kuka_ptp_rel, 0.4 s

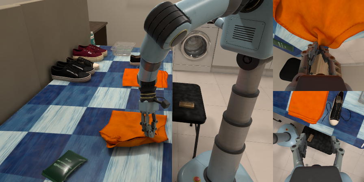R joints 47 5 74 29 -108 -61, 620 -190 1048, 18 39 -90, 94 -35 3, 75. L joints -56 80 112 57 -67 33, 88 527 823, -37 17 -91, 0 -98 -18, 4. Torso joints 533. Camera -406 967 1391, 70 -52 -49, -59 -81 1

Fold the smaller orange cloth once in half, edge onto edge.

L: PTP_REL {A1 -7.13, A2 2.40, A3 -3.47, A4 -3.68, A5 10.98, A6 -0.66}
L: GRIP(0.0)
